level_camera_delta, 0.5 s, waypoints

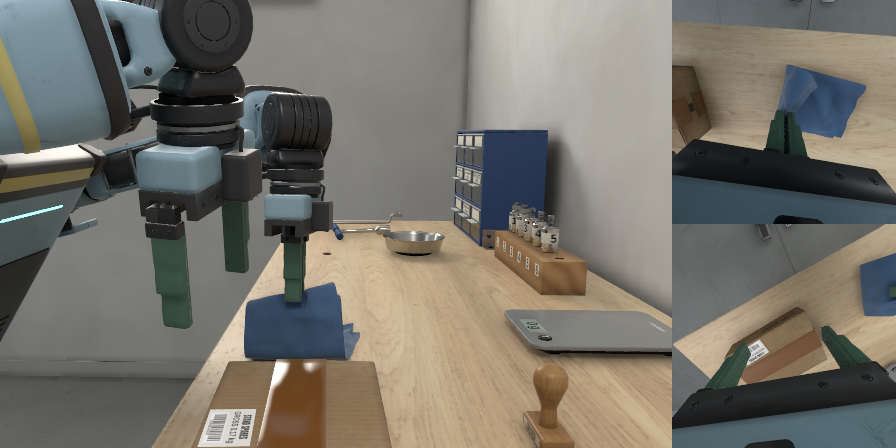R -105 124 502, 1 98 18, 26 -17 95, 100. L -50 194 744, -1 100 -7, 18 7 98, 3. Camera 286, 0 15 99, 100 -1 0

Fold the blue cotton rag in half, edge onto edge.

R500500500501500500500 L508525545508500499502
